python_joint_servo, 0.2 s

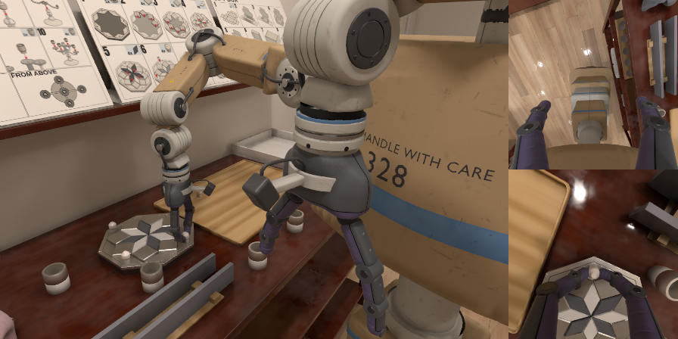R joints 2 99 -30 123 -61 -5 80, 200 -488 807, -3 4 -100, 79 61 0, 11, tips 0 -13 145, 0 15 146. L joints 124 -14 -89 87 -84 32 -76, 284 -32 1032, 0 0 -100, 0 -100 0, 126, tips 0 75 146, 0 -74 147. Torso joints 469. Base. Camera 513 140 1276, -59 -70 -40, -77 64 1
right.servo_j([0.041, 1.729, -0.519, 2.142, -1.066, -0.080, 1.404])
right.gripper.move(0.011)
right.move_thumb(0.000, -0.013, 0.145)
right.move_index(0.000, 0.015, 0.146)
left.servo_j([2.173, -0.253, -1.551, 1.521, -1.460, 0.558, -1.330])
left.gripper.move(0.126)
left.move_thumb(0.000, 0.075, 0.146)
left.move_index(0.000, -0.074, 0.147)
torso.move(0.469)
base.move(0.000, 0.000, 0.000)

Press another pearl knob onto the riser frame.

right.servo_j([0.039, 1.724, -0.519, 2.135, -1.065, -0.083, 1.399])
right.gripper.move(0.000)
right.move_thumb(0.000, 0.012, 0.131)
right.move_index(0.000, -0.021, 0.125)
